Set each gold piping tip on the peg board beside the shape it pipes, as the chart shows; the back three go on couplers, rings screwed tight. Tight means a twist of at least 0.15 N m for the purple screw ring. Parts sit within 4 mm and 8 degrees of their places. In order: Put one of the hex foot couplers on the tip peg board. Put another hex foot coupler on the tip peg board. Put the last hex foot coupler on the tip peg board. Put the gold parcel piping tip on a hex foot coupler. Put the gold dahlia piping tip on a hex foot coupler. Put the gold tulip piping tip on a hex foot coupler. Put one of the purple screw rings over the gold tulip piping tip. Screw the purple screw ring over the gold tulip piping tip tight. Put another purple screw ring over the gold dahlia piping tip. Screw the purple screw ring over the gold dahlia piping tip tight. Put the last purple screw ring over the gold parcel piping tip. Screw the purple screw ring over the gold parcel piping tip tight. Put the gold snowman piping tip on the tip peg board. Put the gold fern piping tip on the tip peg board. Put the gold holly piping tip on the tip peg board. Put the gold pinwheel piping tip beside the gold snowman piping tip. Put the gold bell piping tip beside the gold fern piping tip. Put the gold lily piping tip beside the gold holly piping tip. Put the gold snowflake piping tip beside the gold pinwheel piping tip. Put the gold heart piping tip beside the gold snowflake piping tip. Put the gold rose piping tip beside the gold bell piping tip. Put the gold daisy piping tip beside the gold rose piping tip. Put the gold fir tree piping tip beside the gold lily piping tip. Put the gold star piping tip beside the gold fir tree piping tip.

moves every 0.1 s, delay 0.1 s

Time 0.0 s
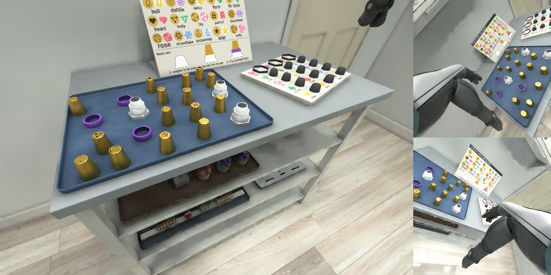C542 R551510304500600500494500600096t515488623i521606624m504606625e610507273 L438493312500600500506500400096t515512623i521394624m504394625e395497263 E496542

hold
R500498500 L500498500
R500495499e500495498 L500495499e501495498
R500490498e500491497 L500490498e501491497
R500485498501500500500e499487496 L500485497501500500500e502487496
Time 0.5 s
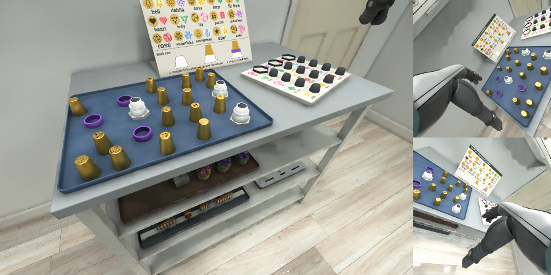C542 R551510304500600500494500600096t515488623i521606624m504606625e610507273 L438493312500600500506500400096t515512623i521394624m504394625e395497263 E496542

R500481499e498484496 L500481498e503484497
R500478499e497481496 L500478499e505480496
R500474498e496479496 L501474499e507478496
R500476499e496480496 L500475499e507479497
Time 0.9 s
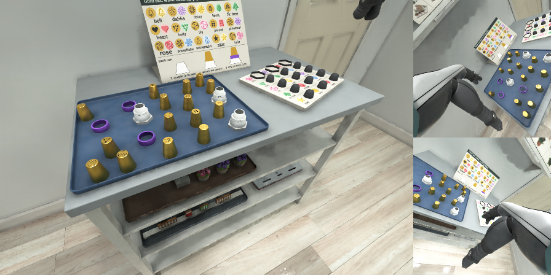C542 R551509308500600501494499600096t515488623i521606624m504606625e609508276 L438492315500600501506501400096t515512623i521394624m504394625e396498266 E496542

R500479500e497481496 L500479500e505481497
R500480501e498482496 L500480500e504482496
R500479500e498482496 L500480500e504482497
R500479500e498481495 L500479500e504481496
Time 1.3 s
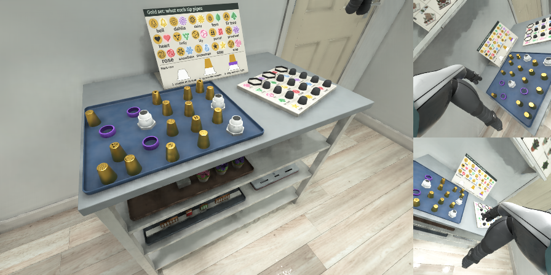C542 R551508313500600501494499600096t515488623i521606624m504606625e607509279 L438491320500600501506501400096t515512623i521394624m504394625e399499270 E496542

R500480500e498482495 L500480500e504481496
R500481500e498483496 L500481500e504482497
R500480500e498482496 L500480500e504481497
R500478500e498480496 L500478500e505480497
